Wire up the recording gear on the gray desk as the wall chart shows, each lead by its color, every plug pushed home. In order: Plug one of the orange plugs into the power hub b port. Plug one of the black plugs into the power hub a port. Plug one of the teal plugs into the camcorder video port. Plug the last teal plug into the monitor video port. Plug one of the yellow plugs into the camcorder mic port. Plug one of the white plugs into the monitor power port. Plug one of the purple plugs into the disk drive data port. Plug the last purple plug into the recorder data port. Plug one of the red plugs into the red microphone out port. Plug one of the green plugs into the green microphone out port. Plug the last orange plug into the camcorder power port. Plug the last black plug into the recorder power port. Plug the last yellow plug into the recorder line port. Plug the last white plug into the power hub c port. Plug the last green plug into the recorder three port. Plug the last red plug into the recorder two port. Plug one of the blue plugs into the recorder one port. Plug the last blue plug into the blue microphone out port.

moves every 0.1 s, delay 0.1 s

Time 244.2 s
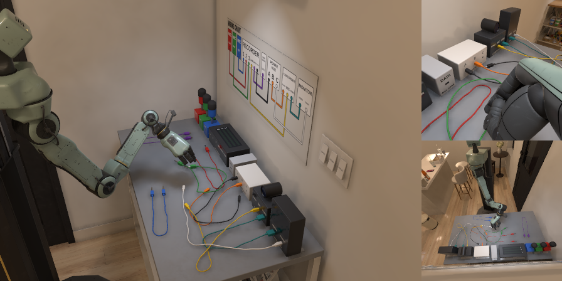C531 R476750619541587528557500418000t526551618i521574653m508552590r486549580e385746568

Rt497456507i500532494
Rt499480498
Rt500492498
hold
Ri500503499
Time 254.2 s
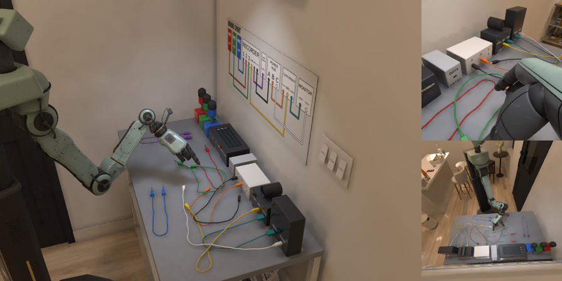C531 R472750624540587530560501420082t520487647i519624649m508552590r486549580e379748575

R516500477500506500500 B500500525
R516500476500506500500 B500500525
R516500476500505500500 B500500525
R515500476500505499500 B500500524
R515500476499505499500 B500500525
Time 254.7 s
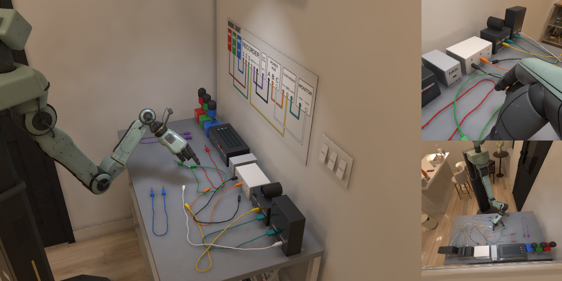C531 R473750624539587530560501420082t520487647i519624649m508552590r486549580e378748576

R516500477499505500500 B500500525
R516500477500505500500 B500500525
R515500476500505500500 B500500525
R515500476500505500500 B500500525
R516499477500506500500 B500500525
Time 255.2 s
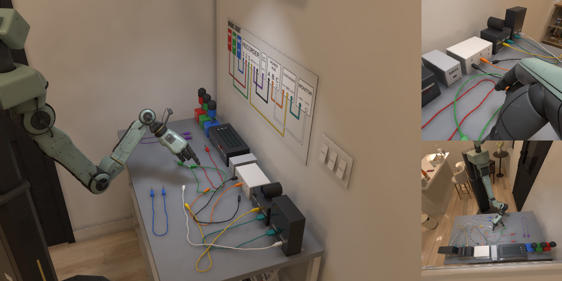C531 R473750624539587530560500420082t520487647i519624649m508552590r486549580e377748577

R516500477500506500500 B500500524
R515500476500505499500 B500500524
R515500476499505499500 B500500525
R515499477499505500500 B500500525
R515500478500505500500 B500500524
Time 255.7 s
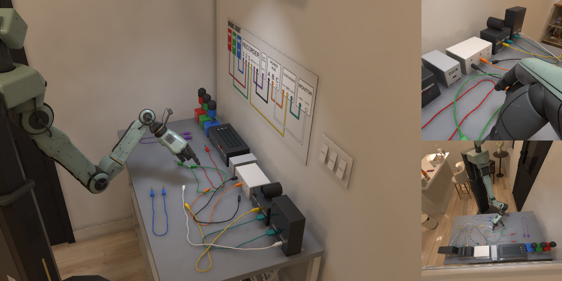C531 R473750624540587530560500420082t520487647i519624649m508552590r486549580e376748578

R516500477500505500500 B500500524
R516500476500505500500 B500500524
R515499477500505499500 B500500524
R514499478500505499500 B500500524
R515500477499505500500 B500500523
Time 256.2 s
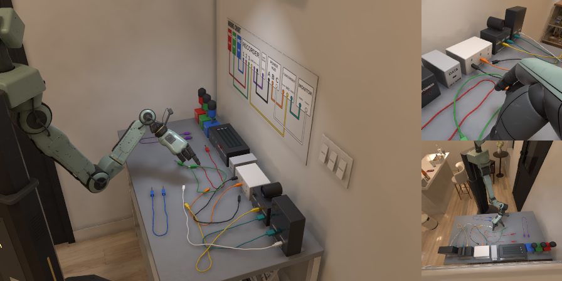C531 R473750624540587530560500420082t520487647i519624649m508552590r486549580e375748578

R515500477499505500500 B500500523
R515500478500505500500 B500500523
R514500478500505500500 B500500523
R514500479500505500500 B500500523
R514500479500505500500 B500500523
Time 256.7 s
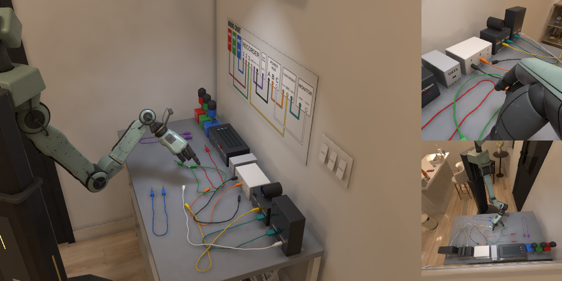C531 R473750624540587530560500420082t520487647i519624649m508552590r486549580e375747579

R514500478500505500500 B500500522
R515500478500505499500 B500500521
R514499479499504499500 B500500521
R513499479499504500500 B500500522
R513500480500505500500 B500500522
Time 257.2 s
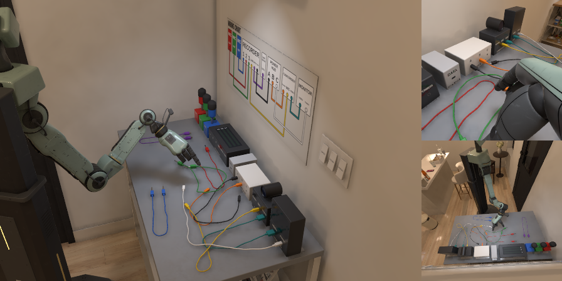C531 R473750623540587530560500420082t520487647i519624649m508552590r486549580e374747579

R513500480500505500500 B500500521
R513500480500504500500 B500500520
R513500480500504500500 B500500520
R513500480500504500500 B500500520
R513500481500504499500 B500500519
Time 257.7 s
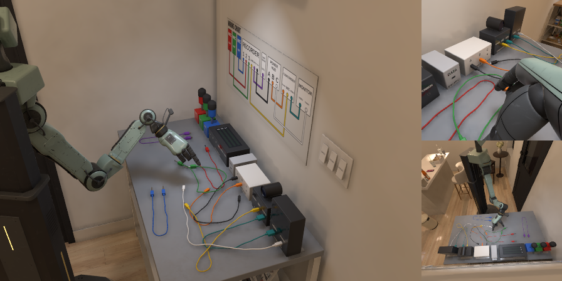C531 R473750623540587530559501420082t520487647i519624649m508552590r486549580e373746580

R513500481499505499500 B500500519
R512500481499505500500 B500500519
R511500482500504500500 B500500518
R511500483500503500500 B500500518
R511499483500504500500 B500500518
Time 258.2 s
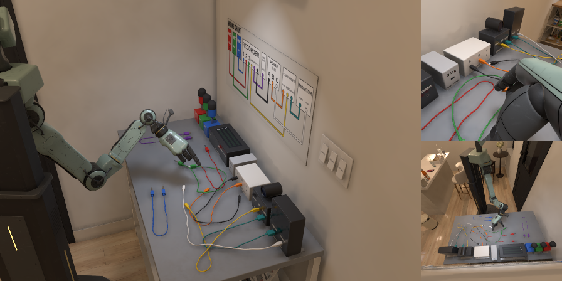C531 R474750623540587529559500419082t520487647i519624649m508552590r486549580e373746580

R511499483500504500500 B500500517
R511500483500504500500 B500500516
R511500483500504500500 B500500516
R510499484500503499500 B500500516
R510500485500503499500 B500500516
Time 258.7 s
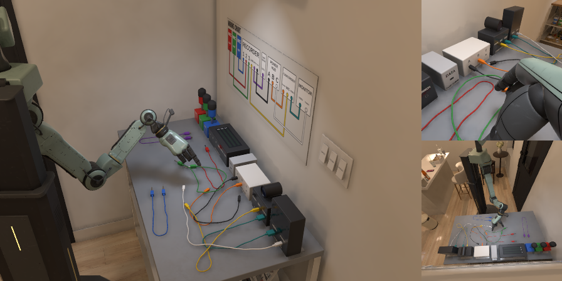C531 R474750622540587529558501419082t520487647i519624649m508552590r486549580e373746580

R510500485500503500500 B500500515
R510500485499503500500 B500500514
R509500485499503500500 B500500514
R508500486500503500500 B500500514
R509500486500503500500 B500500513
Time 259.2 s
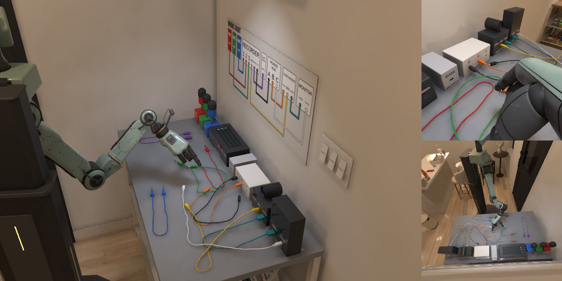C531 R474750622540587529559500419082t520487647i519624649m508552590r486549580e372745580

R509500487500503500500 B500500513
R508500488500503500500 B500500512
R507500488500503500500 B500500512
R507499488500503500500 B500500511
R507499489 B500500511
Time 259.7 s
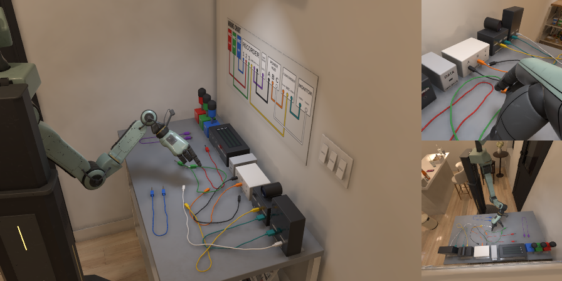C531 R475750621540587529558500419082t520487647i519624649m508552590r486549580e372745580

R507500489500502500500 B500500510
R507500490500503499500 B500500510
R506500490 B500500509
R506500490500502500500 B500500509
R506500491500502500500 B500500508
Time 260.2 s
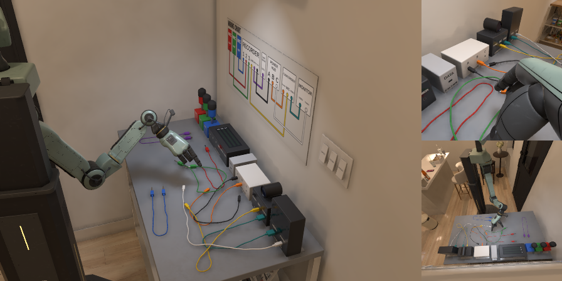C531 R475750621541587529558500419082t520487647i519624649m508552590r486549580e372745580

R505500492500502500500 B500500507
R505500493 B500500507
R505499493500502500500 B500500507
R504499493 B500500506
R503500494499501500500 B500500505
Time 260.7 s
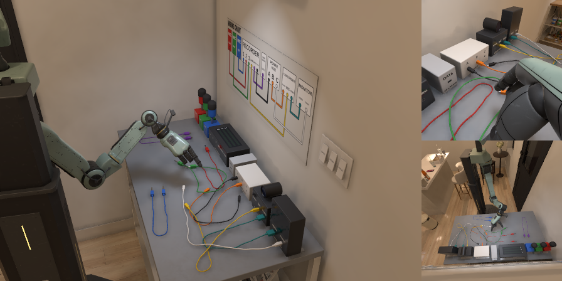C531 R475750620541587529557500418082t520487647i519624649m508552590r486549580e372744580

R503500494499501500500 B500500505
R504500495500501500500 B500500505
R503500495500501500500 B500500504
R503500495500501500500 B500500503
R502499496500501500500 B500500502
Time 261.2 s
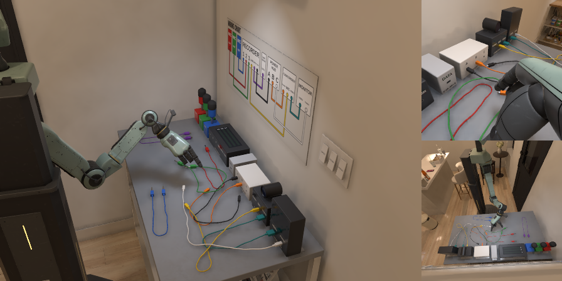C531 R476750619541587528557500418082t520487647i519624649m508552590r486549580e372744580

R502499497 B500500502
R501500498500501500500
R501500498 B500500501
hold
hold
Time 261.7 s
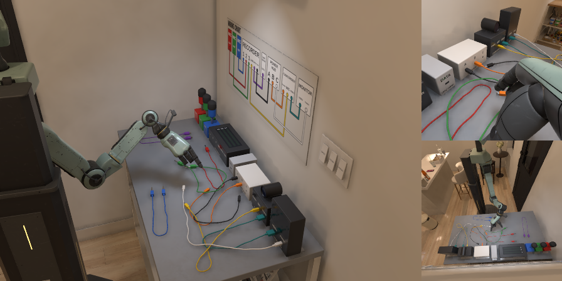C531 R476750619541587528557500418082t520487647i519624649m508552590r486549580e372744580

R500500499 B501500500
R500500498 B502500500
R500500498 B503500500
R501500497 B504500500
R501500495 B505500500
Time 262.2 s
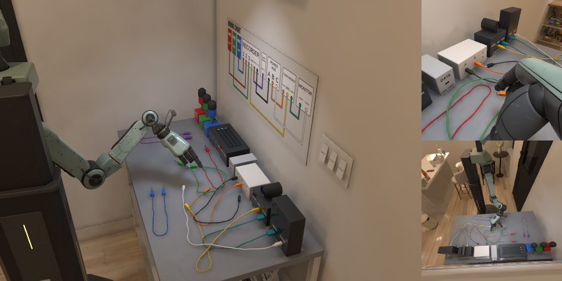C531 R476750619541587528557500418082t520487647i519624649m508552590r486549580e372744580

R501500494 B505500500
R501500494 B506500500
R501500494 B507500500
R502500493 B508500500
R502500492 B508500500
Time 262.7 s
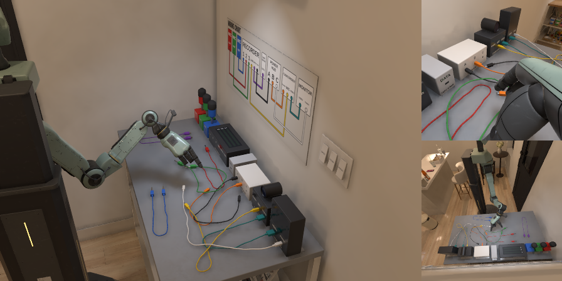C531 R476750619541587528557500418082t520487647i519624649m508552590r486549580e371745582

R502500491 B509500500
R502500490 B510500500
R502500489 B511500500
R502500489 B511500500
R503500489 B512500500
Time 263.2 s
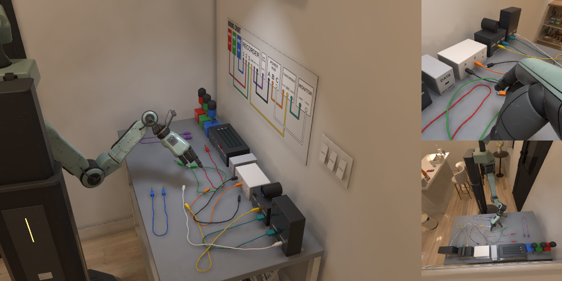C531 R476750619541587528557500418082t520487647i519624649m508552590r486549580e370746585

R503500488 B513500500
R503499487 B513500500
R503499487 B513500500
R503500486 B514500500
R503501486 B515500500
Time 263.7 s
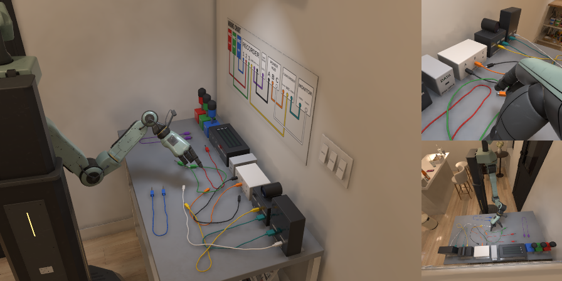C531 R476749619541587528557500418082t520487647i519624649m508552590r486549580e368746588

R503500486 B515500500
R503500485 B516500500
R503500484 B516500500
R503500485 B516500500
R504499484 B516500500
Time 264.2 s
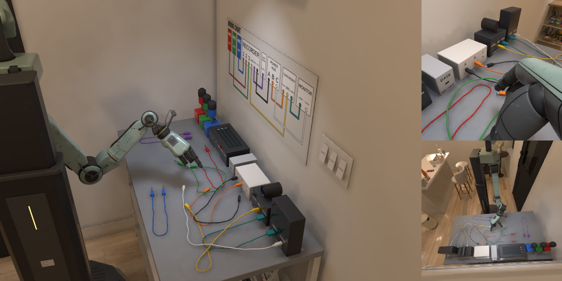C531 R476750619541587528557500418082t520487647i519624649m508552590r486549580e366747593

R504499484 B516500500
R503500484 B517500500
R503500484 B517500500
R504500484 B517500500
R504500483 B517500500
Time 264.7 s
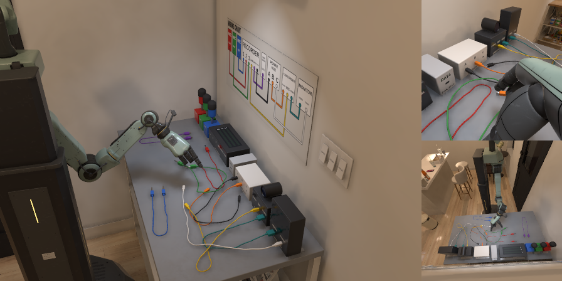C531 R476750619541587528557500418082t520487647i519624649m508552590r486549580e364748599

R503500483 B517500500
R503500484 B517500500
R504500484 B516500500
R504500484 B516500500
R503500484 B517500500
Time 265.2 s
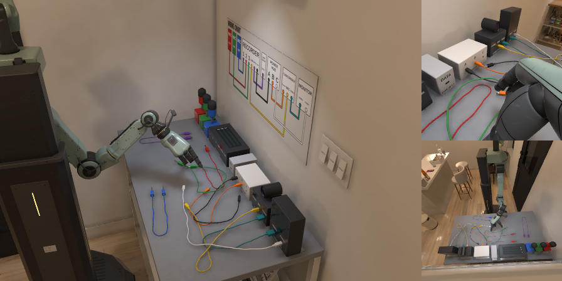C531 R476750619541587528557500418082t520487647i519624649m508552590r486549580e363748604

R503499485 B517500500
R503499485 B516500500
R504500485 B515500500
R504500485 B515500500
R503500485 B515500500
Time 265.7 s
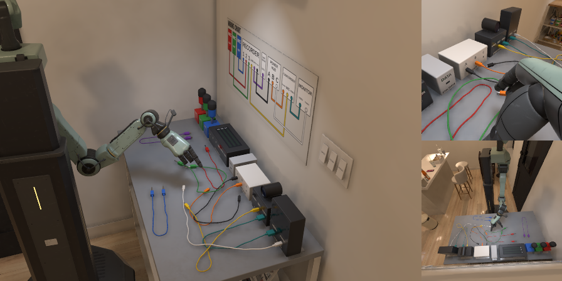C531 R476750619541587528557500418082t520487647i519624649m508552590r486549580e361748610

R502500486 B514500501
R503500487 B514500501
R503499487 B513500500
R503500488 B513500500
R503500488 B512500500
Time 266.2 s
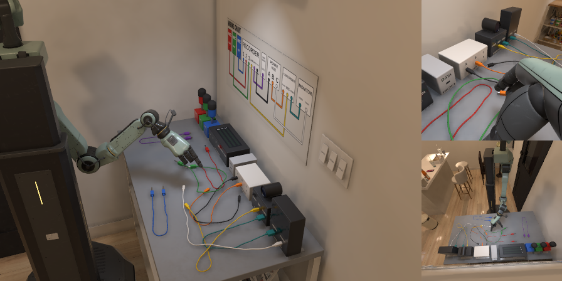C531 R476750619541587528557500418082t520487647i519624649m508552590r486549580e360748615

R502500489 B511500500
R502500489 B511500500
R502500490 B511500500
R502500491 B510500500
R502500492 B508500500
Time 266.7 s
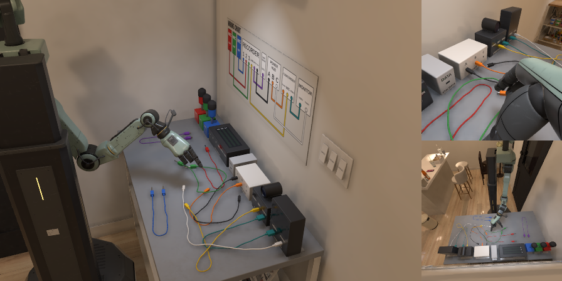C531 R476750619541587528557500418082t520487647i519624649m508552590r486549580e360748619

R502500492 B508500500
R501500492 B507500500
R501499494 B506500500
R501499495 B506500500
R501500495 B505500500
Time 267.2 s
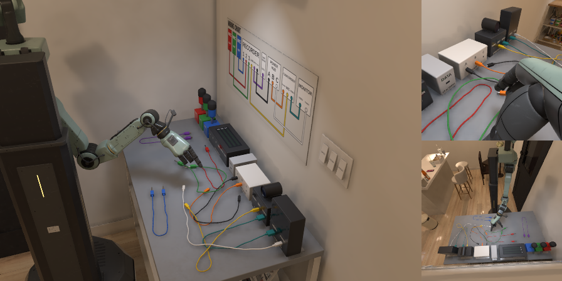C531 R476750619541587528557500418082t520487647i519624649m508552590r486549580e359748621

R501500497 B504500500
R500500497 B503500500
R500500497 B502500500
hold
hold
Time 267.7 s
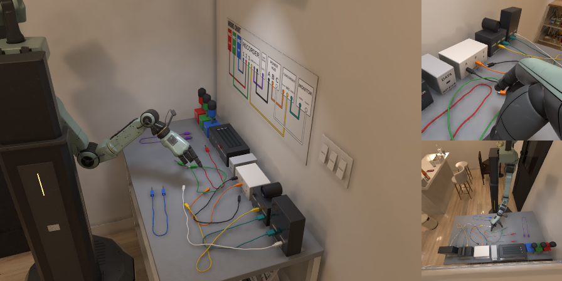C531 R476750620541587528557500418082t520487647i519624649m508552590r486549580e359748622

hold
B501500499
R500500499 B501500498
B500500497
R500500501 B499500497
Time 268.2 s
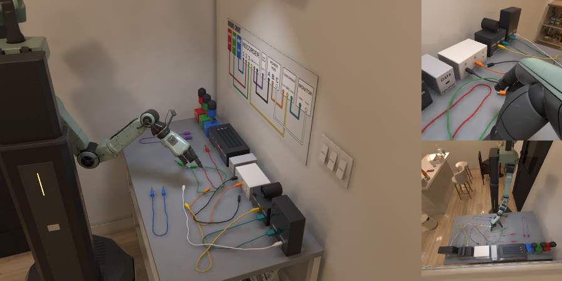C531 R476750619541587528557500418082t520487647i519624649m508552590r486549580e359748623

R500500502 B500500496
R500499503500499500500 B500500495
R500499504 B500500495
R499500505500499500500 B500500495
R499500505 B500500494
